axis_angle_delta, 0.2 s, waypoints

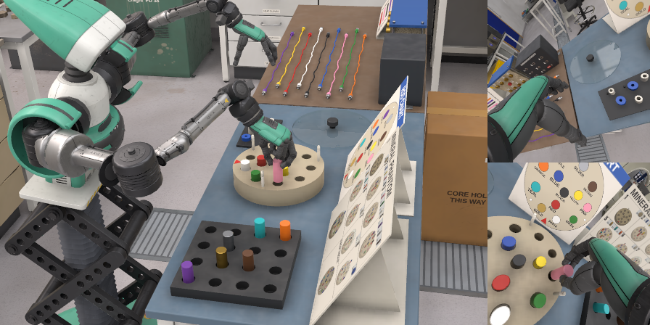R 578 -30 113, -1 0 -100, 100 -1 -1, 17, tips 15 30 124, 24 62 125, 6 62 125, -10 43 56, -22 42 51. L 429 444 182, 0 0 -100, -99 -13 0, 96, tips 15 12 123, 21 -106 124, 4 -106 125, -13 -107 122, -28 -104 102. Base. Camera 849 -1540 1039, -20 83 -52, 98 20 -5

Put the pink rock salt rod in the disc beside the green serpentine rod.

right position: -0.1 0.1 -0.5; gripper: 0.2; thumb: 0.1 1.3 -0.4; index: -0.1 -0.7 -0.2; middle: 0.0 -0.7 -0.3; ring: 0.0 0.0 0.0; little: 0.1 -0.1 0.0
left position: 0.0 0.0 0.0
base: 0.0 0.0 0.0
